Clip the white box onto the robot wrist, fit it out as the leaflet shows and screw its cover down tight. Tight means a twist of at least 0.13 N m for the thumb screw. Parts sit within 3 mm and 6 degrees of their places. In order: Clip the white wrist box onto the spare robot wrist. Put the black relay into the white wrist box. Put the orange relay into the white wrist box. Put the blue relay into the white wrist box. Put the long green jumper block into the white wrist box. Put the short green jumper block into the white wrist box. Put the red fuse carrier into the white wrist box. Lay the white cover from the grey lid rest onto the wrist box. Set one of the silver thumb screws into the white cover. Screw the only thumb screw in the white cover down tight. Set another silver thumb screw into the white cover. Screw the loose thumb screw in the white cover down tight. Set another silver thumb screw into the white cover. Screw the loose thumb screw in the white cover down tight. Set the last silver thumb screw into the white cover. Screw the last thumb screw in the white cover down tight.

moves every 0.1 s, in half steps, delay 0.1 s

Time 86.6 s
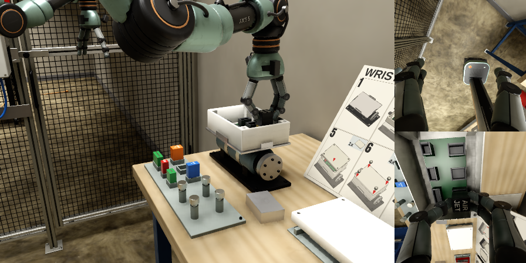C520 R539556438504600501592496539025t500479644i512522646m488522647e482502379 L404534561500600500579500438126t500575645i512426647m488426647e359502500

R499504499
R496506499
R496508499t500530485m500471487
R497508497
R499498499500500500500
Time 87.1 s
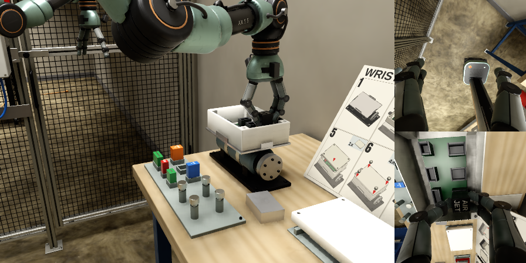C520 R539557439505600501592495539025t500479644i512522646m488522646e482503379 L404534561500600500579500438126t500575645i512426647m488426647e359502500

hold
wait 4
R496498499
R496502499
R496508499
R496512499
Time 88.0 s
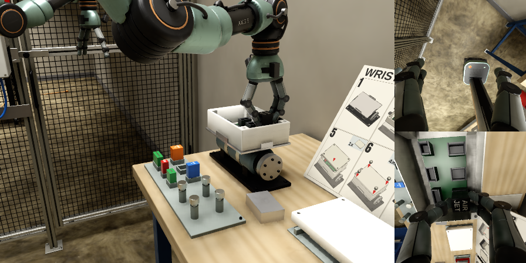C520 R539557439505600501592495539025t500479644i512522646m488522646e481503379 L404533561500600500579500438126t500575645i512426647m488426647e359502500

R497514497
R497512497500500503500
R499512499
R497512497
R496512499
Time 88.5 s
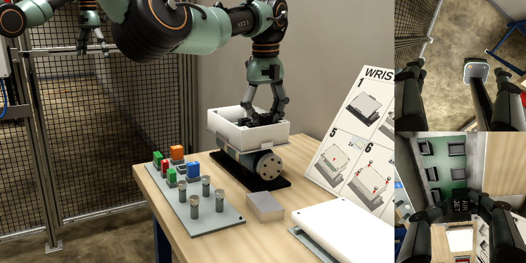C520 R539558439505600501592495539025t500479644i512521646m488521646e481503379 L404534561500600500579500438126t500575645i512426647m488426647e359502500

hold
R496514499
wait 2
R497516497
hold
Rt500532483i500474489m500474489
